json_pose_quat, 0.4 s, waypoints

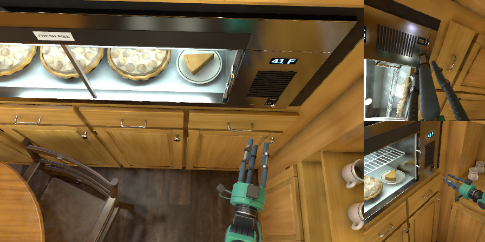R 774 -400 375, 97 -23 -3, -21 -84 -50, 42. Camera 488 -158 1349, 35 0 -94, 3 -100 1
{"arm": {"position": [0.774, -0.400, 0.375], "rotation": [0.102, -0.669, 0.263, -0.687], "gripper": 0.042}}

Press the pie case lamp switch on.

{"arm": {"position": [0.756, -0.387, 0.379], "rotation": [0.101, -0.670, 0.262, -0.687], "gripper": 0.121}}
